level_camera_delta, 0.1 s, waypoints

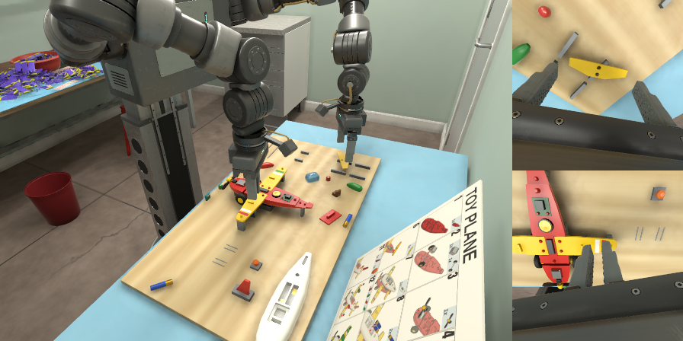R -25 445 568, 0 100 0, -27 0 -96, 13. L 241 496 826, 0 100 0, 1 0 100, 103. Camera 1364, -3 56 82, 100 4 0

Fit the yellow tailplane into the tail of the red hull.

R520500403500433500554 L500511500500501500500
